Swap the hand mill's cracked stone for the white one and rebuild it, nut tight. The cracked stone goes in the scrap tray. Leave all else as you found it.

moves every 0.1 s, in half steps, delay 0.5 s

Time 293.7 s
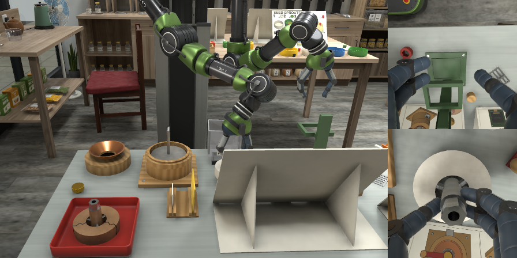C525 R532627475500600500596500530018t500481644i512518646m488515646e485549535 L605590525500600500600500494055t500537645i512465646m488464646e544580586

R498444499500474500500
R497434501500470500500
R497430501500468500500
R497430501500468500500
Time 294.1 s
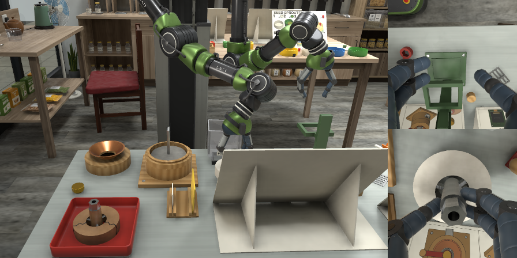C525 R532627475500600500595500531018t500481644i512518646m488515646e485549535 L605590525500600500600500494055t500537645i512465646m488464646e544580586

R498430499500468500500
R496428500497468501500
R493426503498468499500
R487428506500468500500
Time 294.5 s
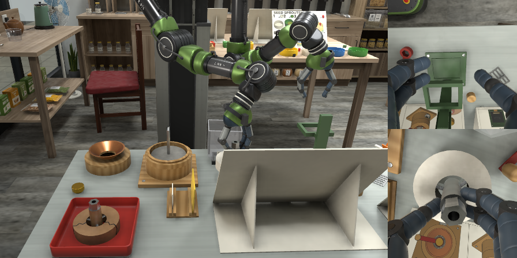C525 R532618474501600500589499545018t500481644i512518646m488515646e482553538 L605590525500600500600500494055t500537645i512465646m488464646e544580586

R484428507500468500500
R477432507500468500500t500526488i500474488
R471434508500468500500
R462440509500468500500
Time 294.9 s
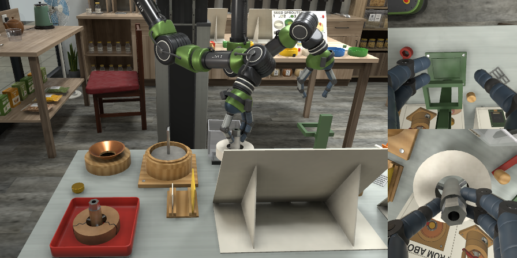C525 R532607474501600500579500561018t500481644i512518646m488515646e480556540 L605590525500600500600500494055t500537645i512465646m488464646e544580586

R455448512500470500500
R447458514500472500500
R440466518499474502500
R435474519499476502500
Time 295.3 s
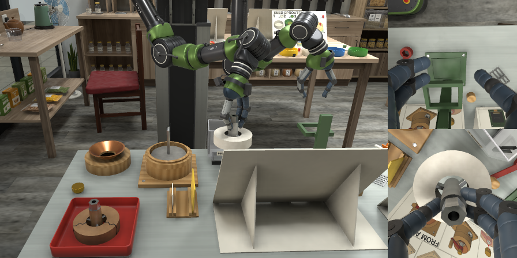C525 R529596474501600500566499575018t500481644i512518646m488515646e477559543 L605590525500600500600500494055t500537645i512465646m488464646e544580586

R434480521500480500500
R434482521500482500500
R434484521500482500500
R434486521500482500500
